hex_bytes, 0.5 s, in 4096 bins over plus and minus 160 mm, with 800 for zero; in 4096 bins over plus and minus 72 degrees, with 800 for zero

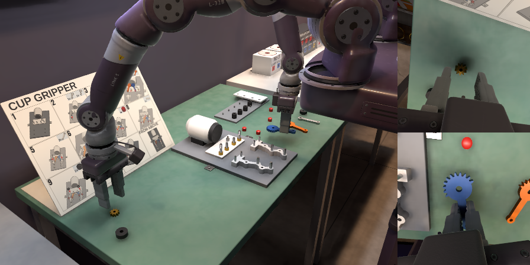R 266 522 1001, -1 100 1, 36 0 93, 11. L -222 522 663, 1 100 0, 52 0 85, 39. Base. Camera 571, -1 47 88, 100 2 0

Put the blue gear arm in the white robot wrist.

B974655F5800800800FFF800800800800800800963800800800
